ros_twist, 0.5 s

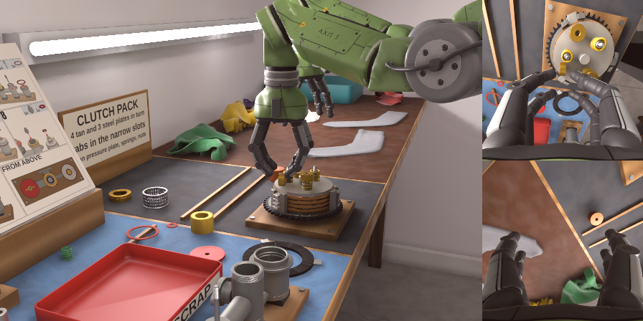R 415 -336 141, 0 0 -100, 63 78 0, 126, tips 18 -74 147, 18 74 146, -18 74 146, -18 -74 147. L 408 -20 110, 0 0 -100, -100 1 0, 20, tips 18 18 146, 18 -18 146, -18 -18 146, -18 18 147. Base. Camera 247 833 391, 25 -92 -29, -96 -26 -1

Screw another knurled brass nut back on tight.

right_twist: {linear: {x: 0.000, y: 0.000, z: 0.000}, angular: {x: 0.00, y: 0.00, z: 0.00}}
right_gripper: {position: 0.126}
right_thumb: {thumb_x: 0.000, thumb_y: 0.000, thumb_z: 0.000}
right_index: {index_x: 0.000, index_y: 0.000, index_z: 0.000}
right_middle: {middle_x: 0.000, middle_y: 0.000, middle_z: 0.000}
right_ring: {ring_x: 0.000, ring_y: 0.000, ring_z: 0.000}
left_twist: {linear: {x: 0.001, y: 0.002, z: -0.027}, angular: {x: 0.00, y: 0.00, z: 0.02}}
left_gripper: {position: 0.020}
left_thumb: {thumb_x: 0.000, thumb_y: 0.000, thumb_z: 0.000}
left_index: {index_x: 0.000, index_y: 0.000, index_z: 0.000}
left_middle: {middle_x: 0.000, middle_y: 0.000, middle_z: 0.000}
left_ring: {ring_x: 0.000, ring_y: 0.000, ring_z: 0.000}
cmd_vel: {linear: {x: 0.000, y: 0.000}, angular: {z: 0.000}}
